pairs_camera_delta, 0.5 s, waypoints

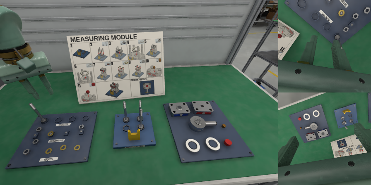R 110 -110 102, 0 75 67, -100 0 0, 110. L -313 0 417, 1 75 66, -82 38 -42, 30. Base. Camera 438, 0 -75 -67

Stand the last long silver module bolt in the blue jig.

R: position x=+0 y=+0 z=-1 rotation rx=-0.1 ry=+0.0 rz=+0.0 | L: position x=-73 y=+16 z=+17 rotation rx=+0.2 ry=-0.4 rz=+0.3 | base forward=+0 left=+0 turn_left=+0.0
